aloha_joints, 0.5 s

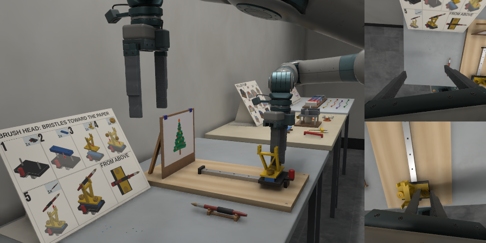R joints 84 49 -92 138 -99 84 -65, 421 -190 884, 2 7 -100, -44 -89 -7, 31. L joints 112 37 -97 81 106 -99 44, 673 263 1121, 0 0 -100, 0 -100 0, 128. Torso joints 676. Base. Camera 387 915 1214, 31 -94 -18, -95 -31 -3
[1.954, 0.642, -1.698, 1.407, 1.854, -1.721, 0.767, 1.00, 1.469, 0.860, -1.614, 2.408, -1.725, 1.471, -1.127, 0.24, 0.676, 0.000, 0.000, 0.000]

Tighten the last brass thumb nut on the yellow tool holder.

[1.954, 0.642, -1.698, 1.406, 1.854, -1.722, 0.766, 1.00, 1.524, 0.833, -1.678, 2.395, -1.704, 1.458, -2.439, 0.24, 0.675, 0.000, 0.000, 0.000]
